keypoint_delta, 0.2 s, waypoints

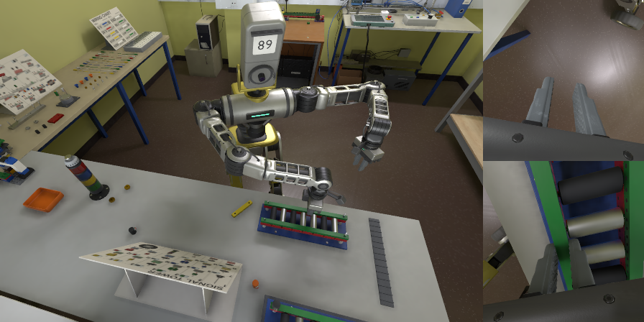R 248 817 460, 0 100 0, -24 0 -97, 15. L 468 737 622, 0 100 0, -32 0 95, 24. Base. Camera 1665, -3 74 67, 100 4 0

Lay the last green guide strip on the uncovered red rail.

R499500501504500507500499489 L499500500 B500500500
